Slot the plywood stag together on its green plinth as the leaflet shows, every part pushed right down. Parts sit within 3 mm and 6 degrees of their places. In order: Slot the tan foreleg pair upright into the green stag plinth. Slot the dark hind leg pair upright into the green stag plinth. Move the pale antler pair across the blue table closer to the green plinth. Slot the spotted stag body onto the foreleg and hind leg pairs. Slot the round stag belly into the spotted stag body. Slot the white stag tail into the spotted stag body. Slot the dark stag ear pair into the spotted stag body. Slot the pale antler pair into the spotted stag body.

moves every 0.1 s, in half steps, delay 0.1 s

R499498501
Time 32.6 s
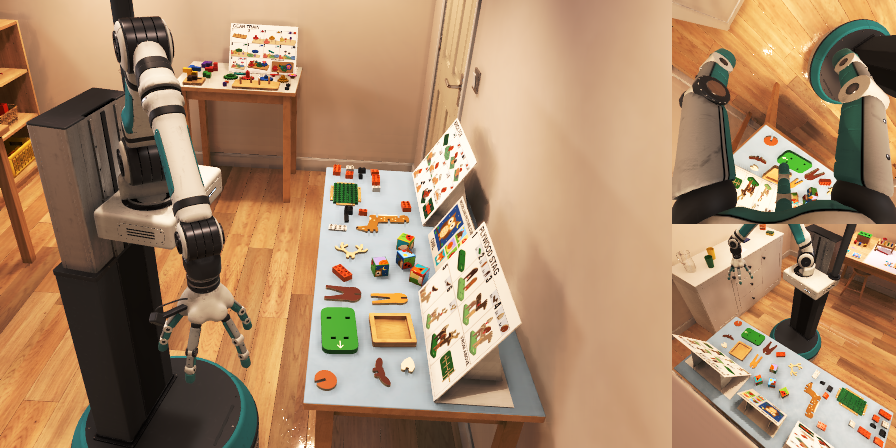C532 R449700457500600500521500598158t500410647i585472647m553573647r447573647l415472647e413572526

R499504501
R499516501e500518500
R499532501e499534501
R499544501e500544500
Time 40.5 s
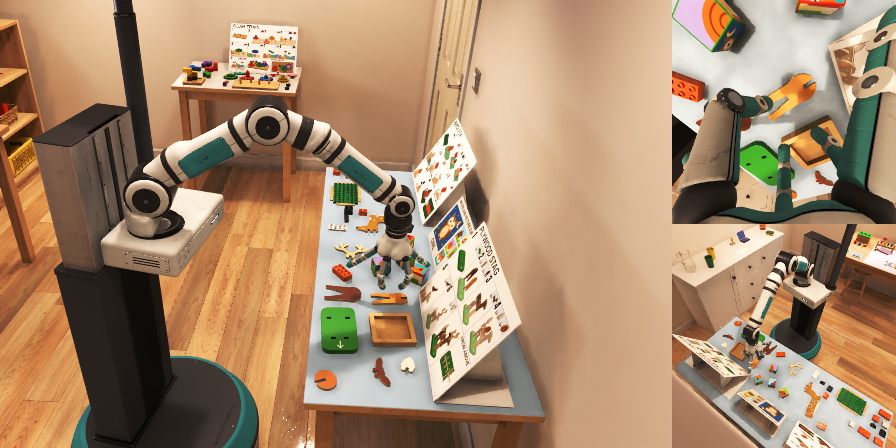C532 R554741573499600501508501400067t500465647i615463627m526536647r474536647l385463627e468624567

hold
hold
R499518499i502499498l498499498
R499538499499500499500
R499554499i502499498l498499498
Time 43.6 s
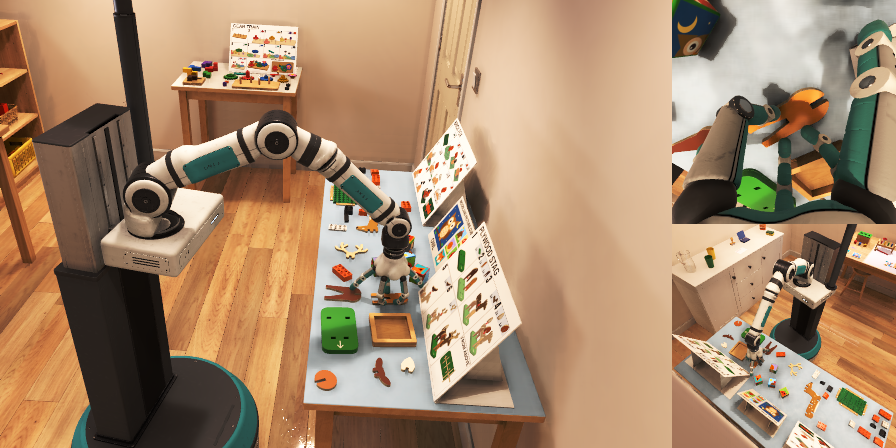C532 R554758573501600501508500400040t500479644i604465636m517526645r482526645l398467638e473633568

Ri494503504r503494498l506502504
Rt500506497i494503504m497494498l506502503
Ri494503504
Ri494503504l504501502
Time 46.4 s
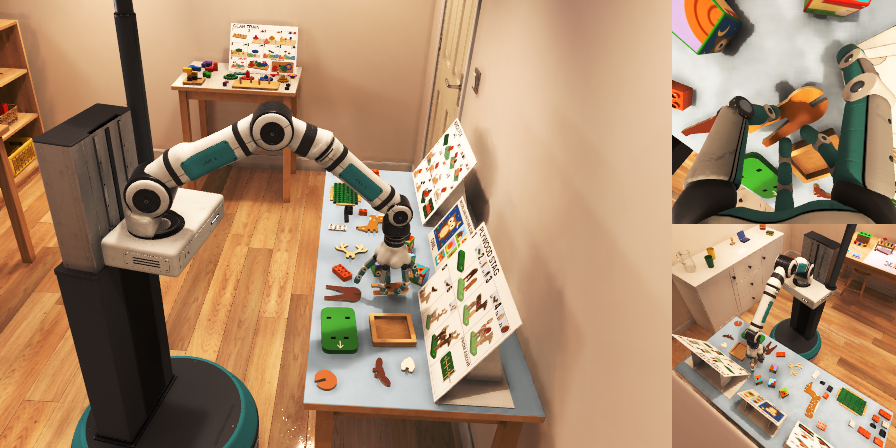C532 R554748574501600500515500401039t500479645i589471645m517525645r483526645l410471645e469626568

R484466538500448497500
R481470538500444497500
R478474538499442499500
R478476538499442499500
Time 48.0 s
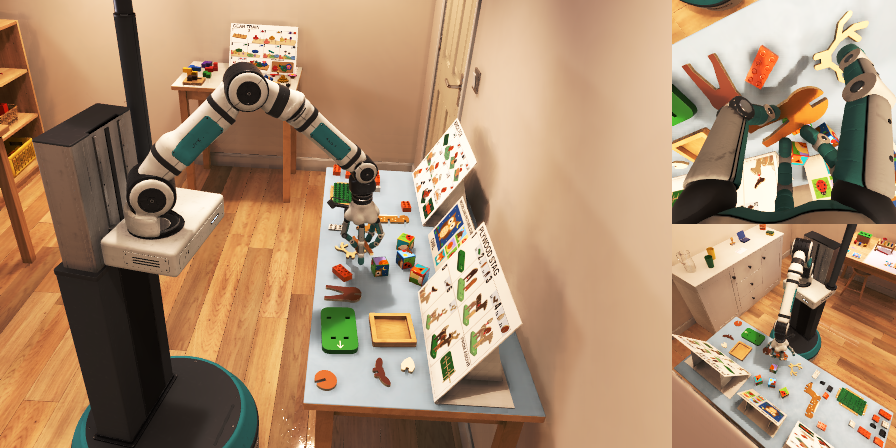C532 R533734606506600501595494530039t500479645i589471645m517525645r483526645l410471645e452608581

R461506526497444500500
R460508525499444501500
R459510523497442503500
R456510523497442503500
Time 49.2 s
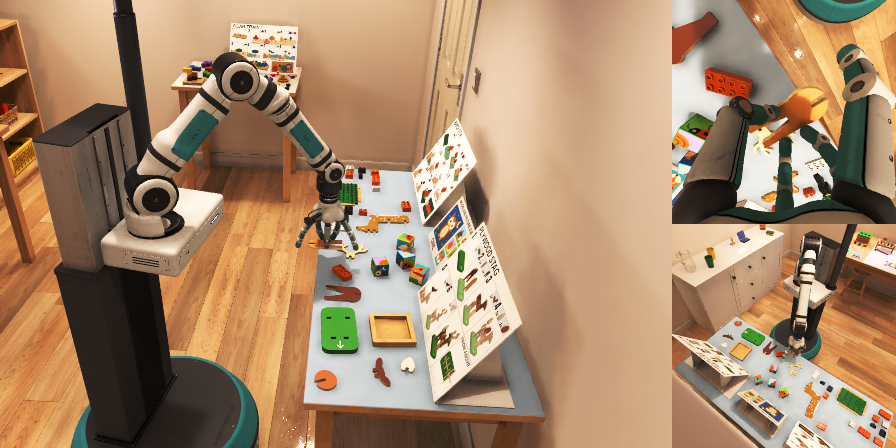C532 R507744621501600500498500600039t500479645i589471645m516525645r483526645l410471645e445605589

R484524504499480501500
R491520503500490500500
R494510500
hold
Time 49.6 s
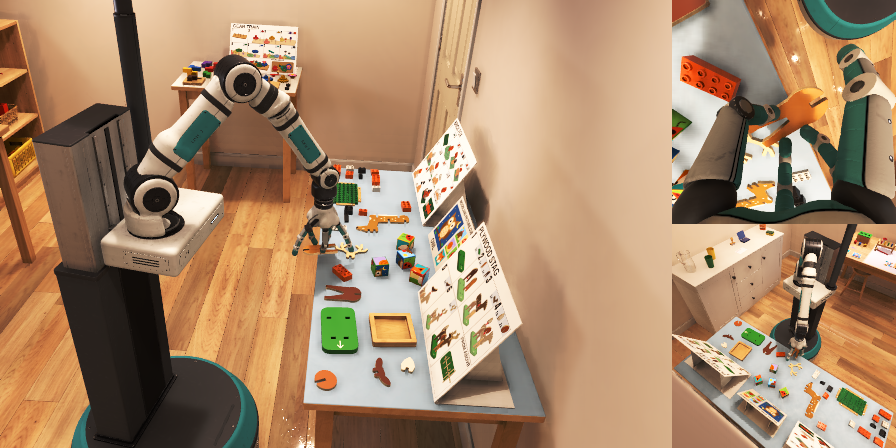C532 R504750622500600500482500598039t500479645i589471645m516525645r483526645l410471645e447607591

hold
R499498499
hold
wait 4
R501506499
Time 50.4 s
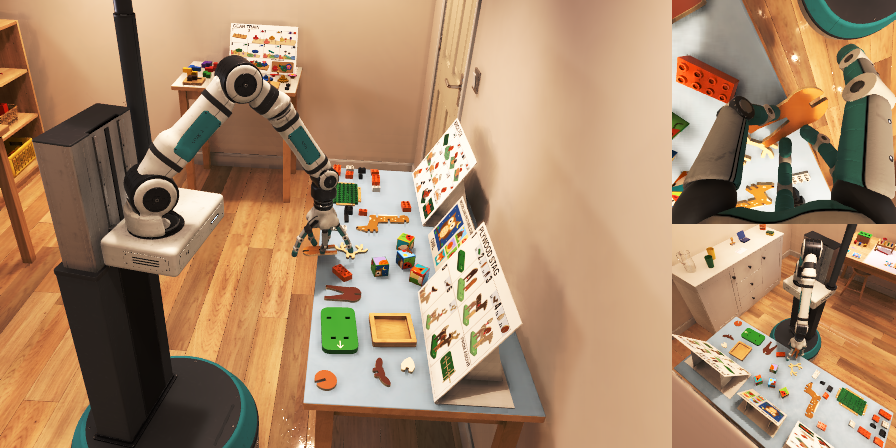C532 R503750622500600500482500598039t500479645i589471645m516525645r483526645l410471645e447607591

R501516499500502500500
R503524497
R504524499
R501520499
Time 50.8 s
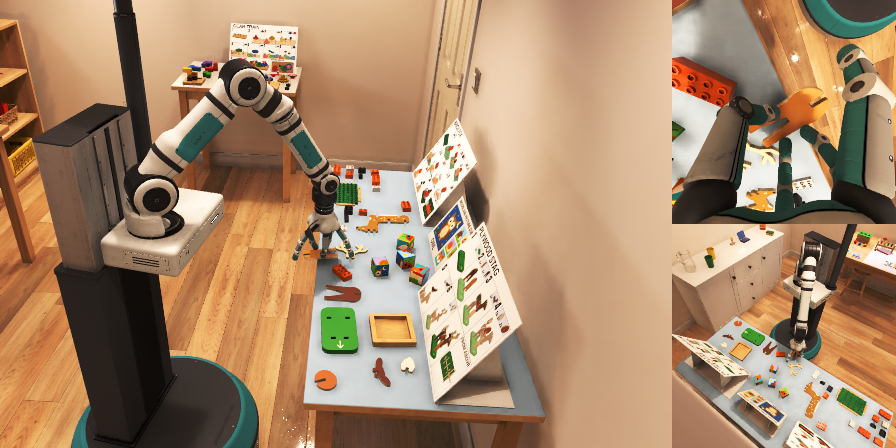C532 R504754622500600500483500598039t500479645i589471645m516525645r483526645l410471645e449610592

R499514499500502497500
R499508499
R497504500500500500500
hold
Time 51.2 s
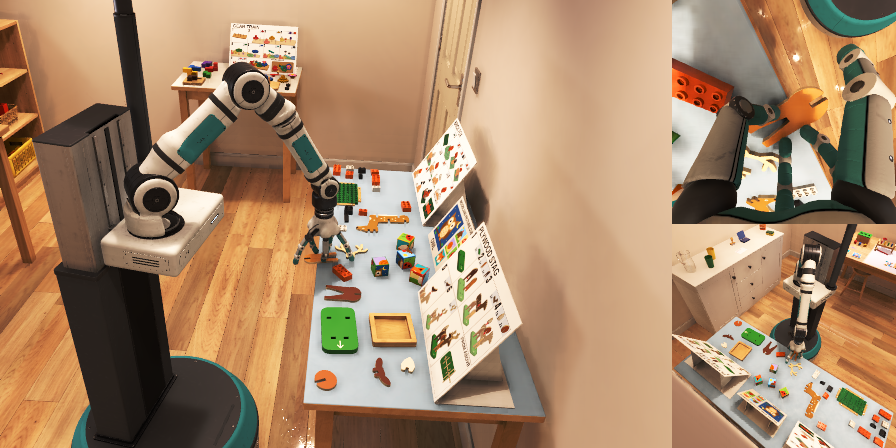C532 R505758622501600500484500599039t500479645i589471645m516525645r483526645l410471645e451612593

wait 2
Rt500496499i507498497m502502499r498502499l497499498
Rl496499497
Rt500496499i507498496l495498497
Rt500494501i504499497m503504501r497504501l494498497
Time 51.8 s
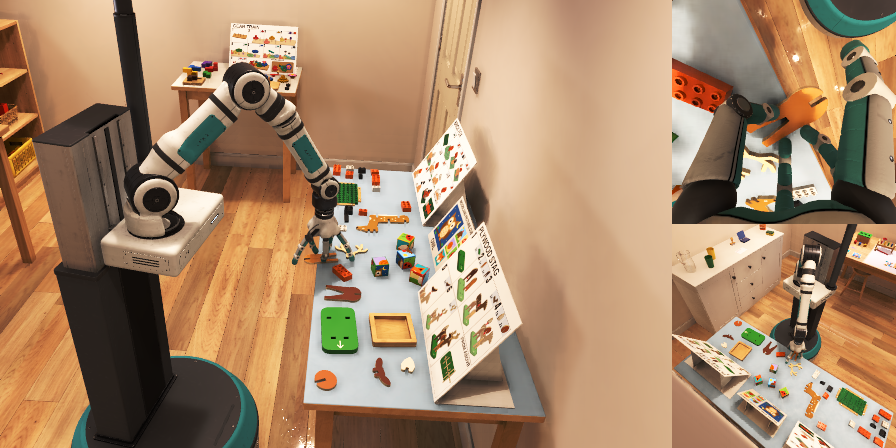C532 R505758622500600500483500599042t500476644i594469643m517526644r482527645l409470644e451612593

Rt500491502i504499497m504504501r496504501l494498496
Ri505498497m504505502r495504502
Ri506498496m504505501r495504501l496499497
Rt500498501m504505501r496504501l494498496
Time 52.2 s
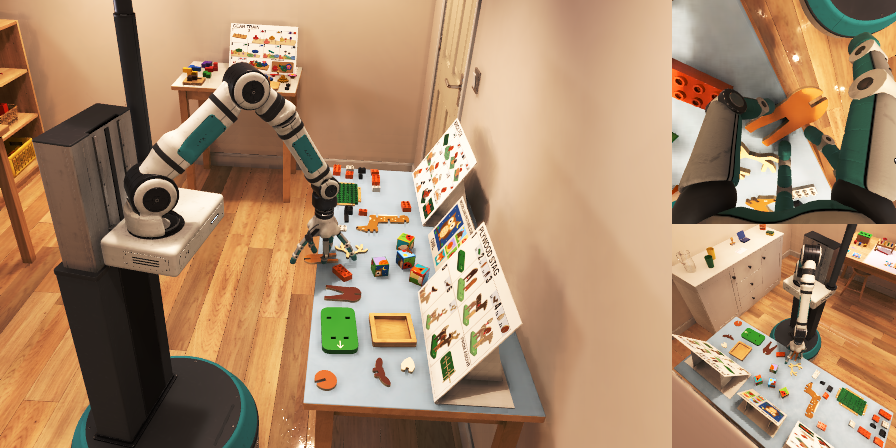C532 R505758622500600500483500599055t500468645i599468639m521530645r478531646l402468640e451612593

Ri503499497m504504501r497504501l494498496
Ri503499497m503503501l495498496
Ri504499497m502502500r499502500l496499497
Ri505498496l496499497
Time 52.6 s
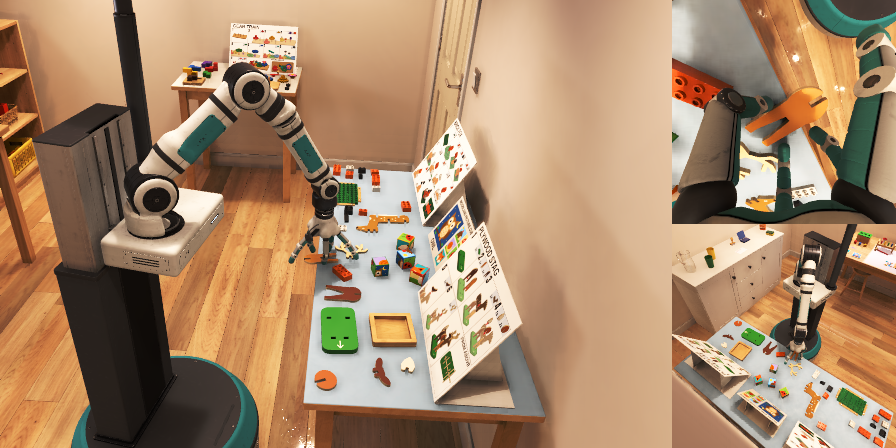C532 R505758622500600500483500599065t500466646i604466635m525535647r474535647l396466636e451612593

R499494499i506498495l494498495
R497472497
R497452497497498500500
R492460497487486501500
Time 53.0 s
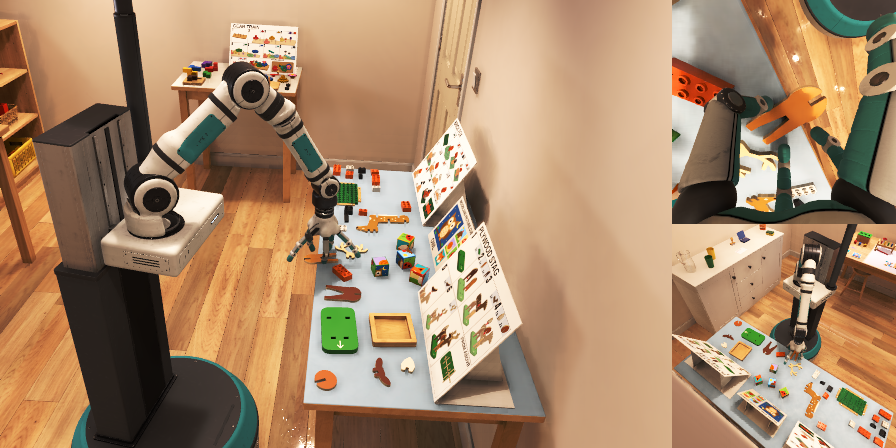C532 R505755622500600500483500599066t500466646i610464631m526536646r474536647l391464631e450611593

R486482497472474502500
R493498496460466499500
R501504496456462495500
R513502499455464488500
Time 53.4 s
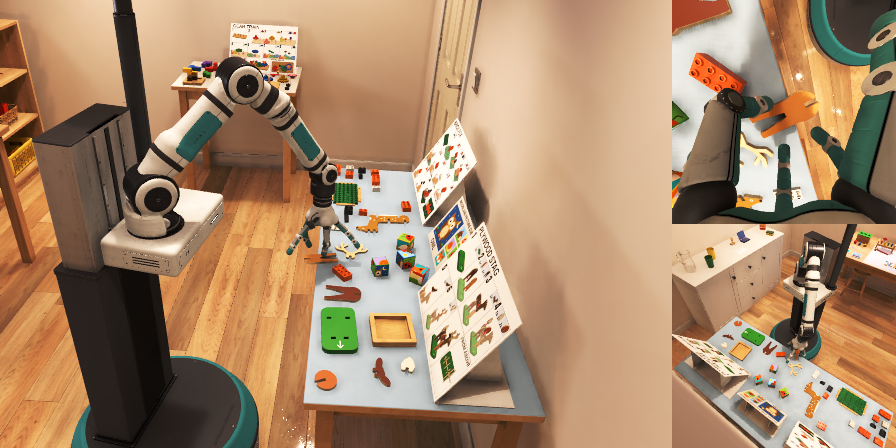C532 R503751620501598481467518593066t500466646i611464630m526536646r474536647l389464630e447610597

R524496505455464482500
R534488512458464477500
R539482523461464474500
R542476535464464471500
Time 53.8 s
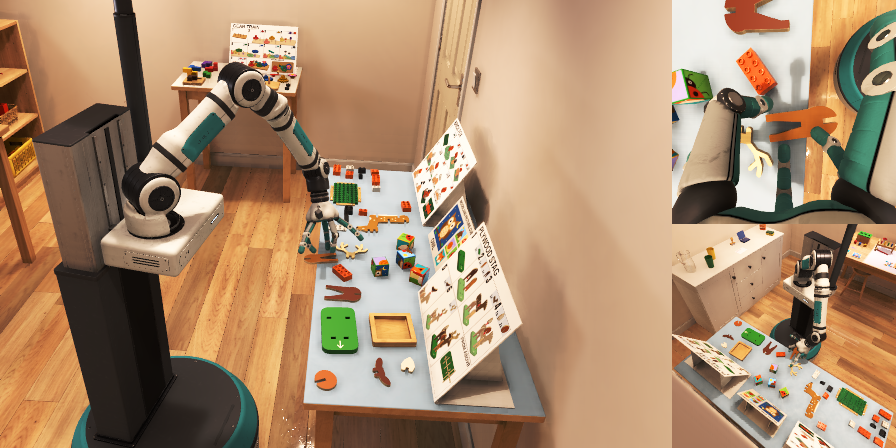C532 R509750621522586453448550569066t500466646i611464630m526536646r474536647l389464630e446616607

R543472547467466465500
R540466559472466463500
R537464567477466461500
R530464568481468463500
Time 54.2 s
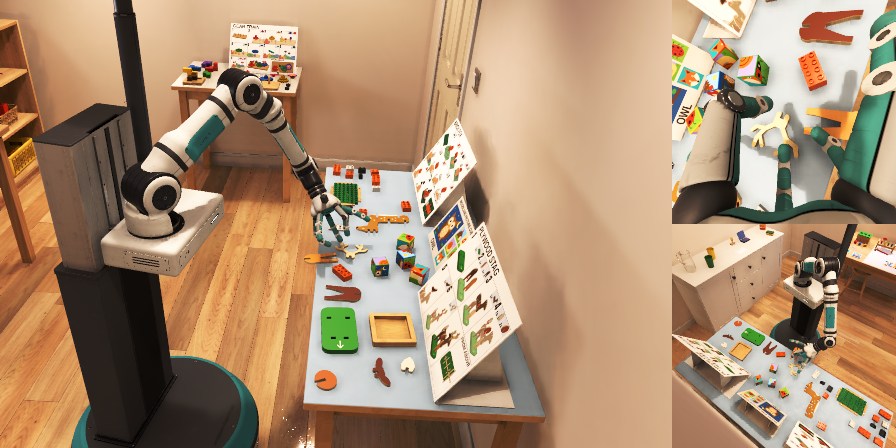C532 R519743630553564444449577540066t500466646i611464630m526536646r474536647l389464630e443623617

R521466568485470467500
R514470561491476473500
R510476548495482480500
R505482534496486484500
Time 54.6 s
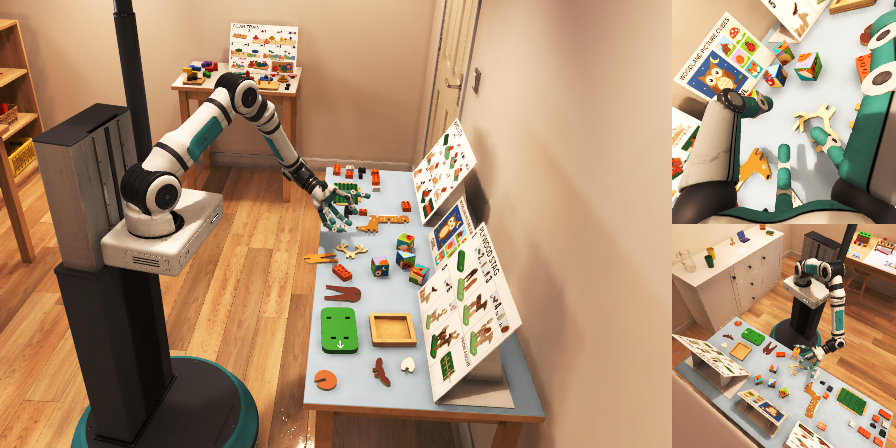C532 R526736646577542452463591521066t500466646i611464630m526536646r474536647l389464630e440628624

R502488523499490490500
R501494510499496496500
hold
R497498497
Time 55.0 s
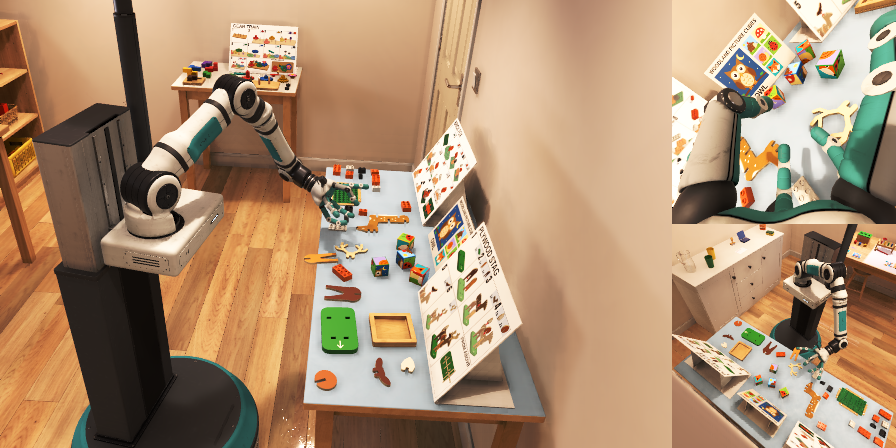C532 R527733651583535457469594516066t500466646i611464630m526536646r474536647l389464630e439630626

hold
Rt500510500i498501502m495493500r505492500l504501503
Rt500511502i488504509m496495502r504495502l513504510
Rt500512501i486504510m496495502r504495502l514505510
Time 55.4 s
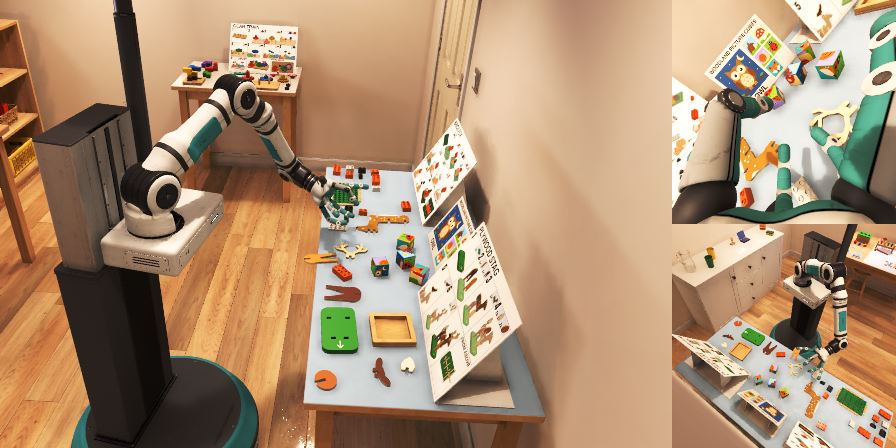C532 R527733651583535457469594516063t500468647i611464630m526535646r475535647l390464631e438630626

Rt500509499i486504509m496495501r504494501l514505509
R499498499i485505508m495493500r505493500l515505508
Ri485505507m495492499r506492499l515505507
Ri485505506m494492499r506492498l515505506
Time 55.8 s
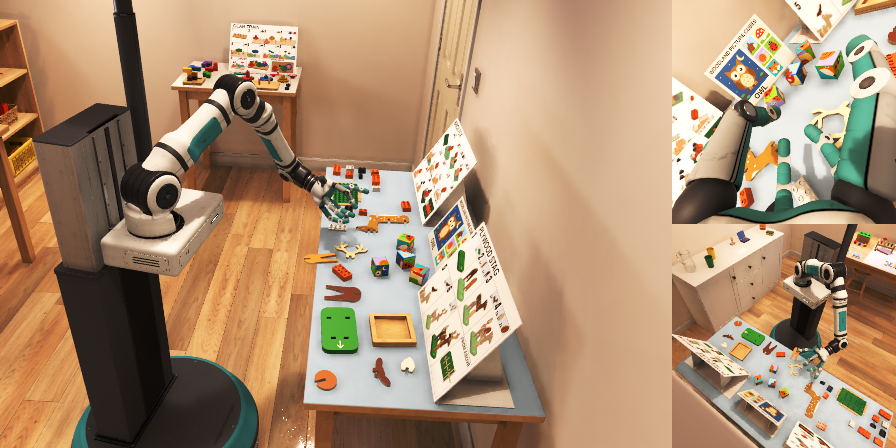C532 R527733651583535457469594516040t500482646i592470643m519527648r481526648l409471643e439630626

Ri485505505m495492498r505493498l516505505
Ri484505504m496495499r503495499l516505504
Ri484505504l515505503
Ri485505502l512504502
